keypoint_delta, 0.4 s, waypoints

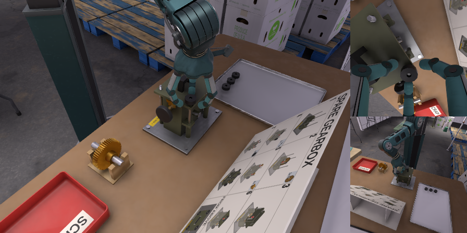R 45 411 481, 0 100 1, -11 1 -99, 46, tips 0 -31 152, 27 16 152, -27 16 152. Base. Camera 571, 1 70 71, 100 -1 0

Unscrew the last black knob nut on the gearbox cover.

R499501499518500490482499508t500500500i500500500m500500500 B500500500
